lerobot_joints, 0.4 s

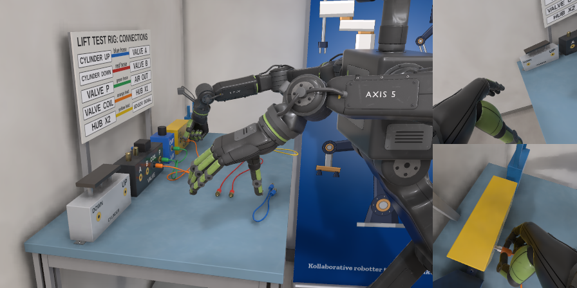R joints 71 59 -80 71 -118 71 -48, 581 -486 40, 46 29 -84, -21 -88 -42, 1, tips 19 35 106, 19 58 107, 7 45 63, -10 43 55, -22 42 50. L joints 15 101 -15 125 78 -41 45, 434 340 204, 13 -21 -97, -99 0 -14, 96, tips 15 12 123, 21 -106 124, 4 -106 125, -13 -107 122, -28 -104 102. Torso joints 448. Base. Camera 449 1017 487, 1 -96 -29, -100 -1 0
{"right_j1.pos": 71.1, "right_j2.pos": 58.9, "right_j3.pos": -80.0, "right_j4.pos": 70.5, "right_j5.pos": -118.4, "right_j6.pos": 71.3, "right_j7.pos": -48.2, "right_grip.pos": 1, "right_thumb_x.pos": 18.6, "right_thumb_y.pos": 35.1, "right_thumb_z.pos": 105.6, "right_index_x.pos": 18.9, "right_index_y.pos": 57.6, "right_index_z.pos": 107.4, "right_middle_x.pos": 6.6, "right_middle_y.pos": 44.9, "right_middle_z.pos": 62.9, "right_ring_x.pos": -10.0, "right_ring_y.pos": 43.3, "right_ring_z.pos": 55.3, "right_little_x.pos": -22.3, "right_little_y.pos": 42.0, "right_little_z.pos": 50.2, "left_j1.pos": 14.7, "left_j2.pos": 100.6, "left_j3.pos": -14.8, "left_j4.pos": 125.0, "left_j5.pos": 78.0, "left_j6.pos": -41.4, "left_j7.pos": 45.2, "left_grip.pos": 100, "left_thumb_x.pos": 15.0, "left_thumb_y.pos": 12.0, "left_thumb_z.pos": 123.1, "left_index_x.pos": 21.1, "left_index_y.pos": -105.7, "left_index_z.pos": 124.2, "left_middle_x.pos": 4.0, "left_middle_y.pos": -106.2, "left_middle_z.pos": 125.3, "left_ring_x.pos": -12.6, "left_ring_y.pos": -106.9, "left_ring_z.pos": 121.5, "left_little_x.pos": -28.1, "left_little_y.pos": -104.4, "left_little_z.pos": 102.2, "t1.pos": 448.0, "forward.pos": 0.0, "left.pos": 0.0, "turn_left.pos": 0.0}

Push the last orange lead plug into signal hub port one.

{"right_j1.pos": 71.4, "right_j2.pos": 57.6, "right_j3.pos": -79.9, "right_j4.pos": 68.1, "right_j5.pos": -118.2, "right_j6.pos": 70.9, "right_j7.pos": -49.4, "right_grip.pos": 0, "right_thumb_x.pos": 21.5, "right_thumb_y.pos": 53.6, "right_thumb_z.pos": 95.1, "right_index_x.pos": 22.9, "right_index_y.pos": 40.2, "right_index_z.pos": 95.9, "right_middle_x.pos": 6.6, "right_middle_y.pos": 44.9, "right_middle_z.pos": 63.0, "right_ring_x.pos": -10.2, "right_ring_y.pos": 44.0, "right_ring_z.pos": 55.0, "right_little_x.pos": -22.0, "right_little_y.pos": 42.0, "right_little_z.pos": 50.3, "left_j1.pos": 14.5, "left_j2.pos": 100.3, "left_j3.pos": -14.4, "left_j4.pos": 124.9, "left_j5.pos": 77.9, "left_j6.pos": -41.7, "left_j7.pos": 45.2, "left_grip.pos": 100, "left_thumb_x.pos": 15.0, "left_thumb_y.pos": 12.0, "left_thumb_z.pos": 123.1, "left_index_x.pos": 21.1, "left_index_y.pos": -105.6, "left_index_z.pos": 124.2, "left_middle_x.pos": 3.9, "left_middle_y.pos": -106.2, "left_middle_z.pos": 125.3, "left_ring_x.pos": -12.6, "left_ring_y.pos": -106.9, "left_ring_z.pos": 121.5, "left_little_x.pos": -28.2, "left_little_y.pos": -104.4, "left_little_z.pos": 102.2, "t1.pos": 448.0, "forward.pos": 0.1, "left.pos": 0.0, "turn_left.pos": 0.0}
